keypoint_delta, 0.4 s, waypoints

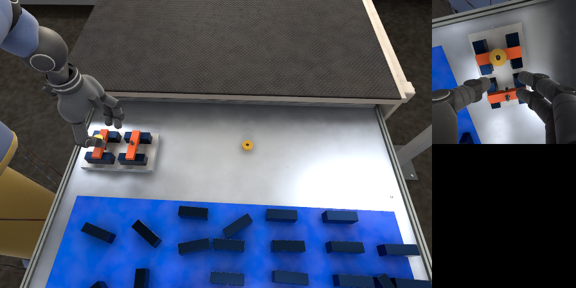R -307 554 366, 2 100 1, 32 -1 95, 42, tips 0 -33 177, 15 32 178, -15 31 178. Base. Camera 670, -2 86 50, 100 3 0

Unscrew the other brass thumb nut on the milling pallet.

R460500499466500513524501486t500500500i500500500m500500500 B500500500
